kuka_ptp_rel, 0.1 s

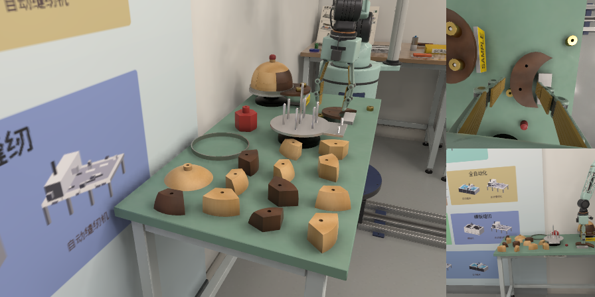R joints 15 27 135 -10 20 -162, 528 -157 59, -3 -5 -100, 41 91 -6, 86. Torso joints 41. Base. Camera 1923 -397 512, -90 -12 -43, -12 99 -2

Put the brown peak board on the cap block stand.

PTP_REL {A1 0.01, A2 0.37, A3 0.14, A4 -0.27, A5 -0.51, A6 0.28}
